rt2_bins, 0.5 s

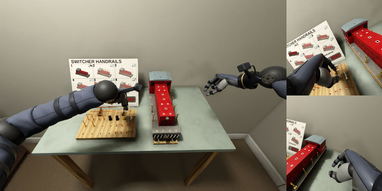R 580 -321 1013, 8 50 -86, 100 0 9, 4, tips 15 32 125, 16 60 125, 6 43 74, -10 40 66, -21 39 59. L 553 72 950, 6 -17 -98, -99 -9 -4, 6, tips 15 -31 124, 16 -62 126, 7 -44 74, -10 -40 66, -21 -39 59. Base. Camera 135 -2 1376, 76 -2 -65, -2 -100 0

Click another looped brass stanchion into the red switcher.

0 128 128 128 128 128 128 243 128 128 128 128 128 128 128 128 128 128 128 128 128 128 128 119 193 113 128 129 126 239 128 128 128 128 128 128 128 128 128 128 128 128 128 128 128 128 128 128
